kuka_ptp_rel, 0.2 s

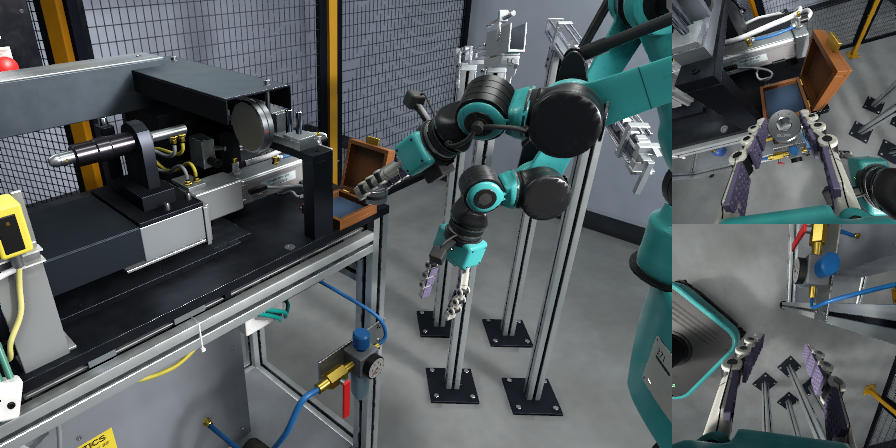R joints 2 30 160 -5 79 -36, 468 -212 726, 19 -9 -98, 56 -81 18, 60. L joints -26 17 118 22 46 -31, 602 -179 988, 50 -55 -67, -74 -67 0, 47. Torso joints 30. Camera 674 649 1349, 0 -89 -47, -100 1 0

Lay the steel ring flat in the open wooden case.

L: PTP_REL {A1 -1.36, A2 4.40, A3 -0.68, A4 -1.24, A5 -0.50, A6 1.78}
L: GRIP(30.0)
